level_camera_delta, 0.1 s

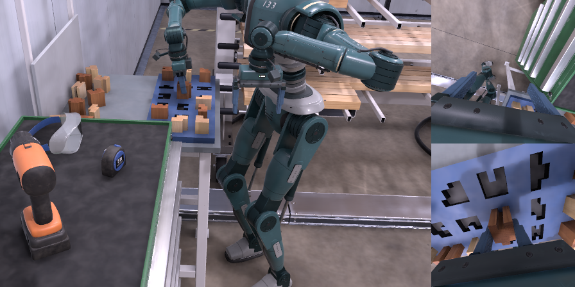R -87 764 1661, 18 98 0, 0 0 100, 40. L 140 592 1170, 0 100 0, -100 0 -8, 110. Base. Camera 825, 2 52 85, 100 -4 0

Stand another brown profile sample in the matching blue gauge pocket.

R499502500500500500495 L500500500 B500500500
